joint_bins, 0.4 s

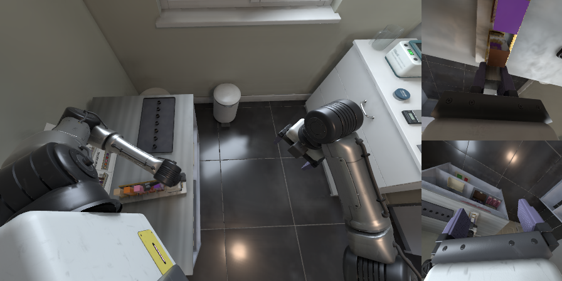R joints 62 8 -60 95 62 -115 73, 493 18 381, 0 0 -100, 0 -100 0, 94. L joints -3 56 -60 131 22 -79 36, 172 242 89, 0 0 -100, 52 85 0, 24. Torso joints 521. Base. Camera 198 45 856, 26 30 -92, 76 -65 0

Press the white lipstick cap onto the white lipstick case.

128 128 128 128 128 128 128 255 127 126 127 123 127 131 127 43 128 128 128 128
